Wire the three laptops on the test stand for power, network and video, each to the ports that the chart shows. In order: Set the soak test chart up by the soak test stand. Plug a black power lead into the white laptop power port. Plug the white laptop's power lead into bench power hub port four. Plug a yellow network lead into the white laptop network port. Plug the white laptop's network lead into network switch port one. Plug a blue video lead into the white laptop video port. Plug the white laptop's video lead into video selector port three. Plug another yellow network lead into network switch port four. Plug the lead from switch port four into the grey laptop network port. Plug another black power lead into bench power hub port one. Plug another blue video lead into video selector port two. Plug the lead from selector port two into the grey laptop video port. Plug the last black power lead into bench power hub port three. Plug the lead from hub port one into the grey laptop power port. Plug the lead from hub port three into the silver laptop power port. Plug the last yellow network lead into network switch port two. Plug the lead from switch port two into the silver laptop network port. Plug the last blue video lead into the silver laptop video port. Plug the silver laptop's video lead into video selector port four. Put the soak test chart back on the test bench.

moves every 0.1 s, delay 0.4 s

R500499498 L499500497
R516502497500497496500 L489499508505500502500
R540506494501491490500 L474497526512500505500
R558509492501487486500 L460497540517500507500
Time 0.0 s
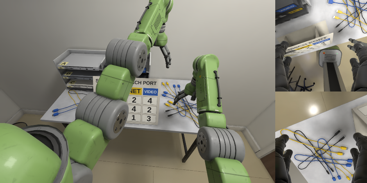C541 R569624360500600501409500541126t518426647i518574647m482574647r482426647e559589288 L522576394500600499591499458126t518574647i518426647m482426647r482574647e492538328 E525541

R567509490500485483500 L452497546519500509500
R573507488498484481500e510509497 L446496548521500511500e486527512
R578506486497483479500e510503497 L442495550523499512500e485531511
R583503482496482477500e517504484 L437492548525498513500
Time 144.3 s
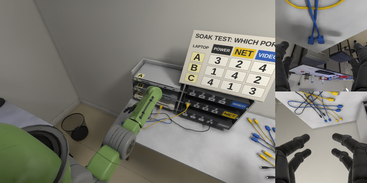C541 R665602279553566554428501569045t518470646i518531646m482531646r482469647e593624232 L485661361446583488526503403126t518574646i518426646m482426647r482574646e482608301 E525541

L497496511503503500500
hold
hold
hold
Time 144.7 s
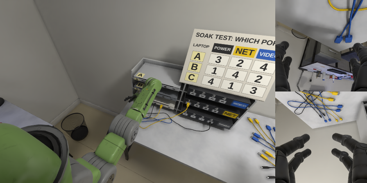C541 R665601278553566554428501569045t518470646i518531646m482531646r482469647e593623232 L483655380441581499516511402126t518574646i518426646m482426647r482574646e485605311 E525541

hold
hold
L493502498500497502500
L487505496500492504500
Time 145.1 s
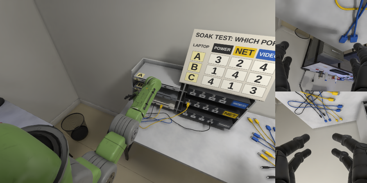C541 R665601279553566554428501569045t518470646i518531646m482531646r482469647e593623232 L483654384441581503513513402126t518574646i518426646m482426647r482574646e486606313 E525541

L479508494499487505500
L474510492498483507500
Re499500501 L471512491497482508500e496495518
L474511492497483507500
L481512494498488505500
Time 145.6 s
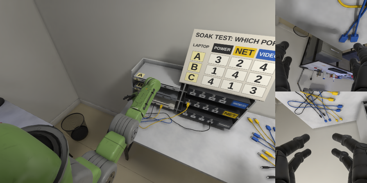C541 R665601279553566554428501569045t518470646i518531646m482531646r482469647e593623232 L480655383439579500518513403126t518574646i518426646m482426647r482574646e485605314 E525541

L489512496499493503500
L494512497
L498511498
L499510498
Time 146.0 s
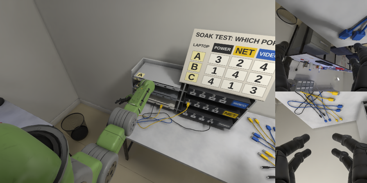C541 R665601279553566554428501569045t518470646i518531646m482531646r482469647e592623232 L469660379433572481540513409126t518574646i518426646m482426647r482574646e483602320 E525541

L499507499
L499506499t501500501
L499505497t502500501
L501504491
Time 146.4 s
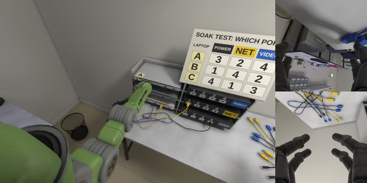C541 R665601278553566554428501569045t518470646i518531646m482531646r482469647e592623232 L466665378433570475546513412126t518574646i518426646m482426647r482574646e483603323 E525541

L504504485t503500500
L506505481t504501500
L507504482t504502499
L504501488
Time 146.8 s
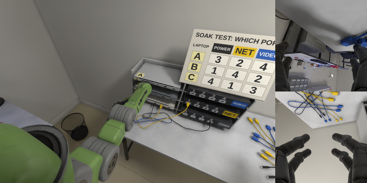C541 R665601279553566554428501569045t518470646i518531646m482531646r482469647e592623232 L467666378433570475546512412126t516574647i518426646m482426647r482574646e483603324 E525541

L501495496t503502499
L500489498
L502485495500501499500t500499500
L508488488500505496500t498499500
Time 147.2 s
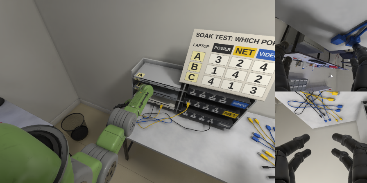C541 R665601279553566554428501569045t518470646i518531646m482531646r482469647e593623232 L469666373434570475546512412126t517573647i518426646m482426647r482574646e483604319 E525541

L514492482499508493500
L517496478498510492500
L519497478498510491500
L520499477497510491500
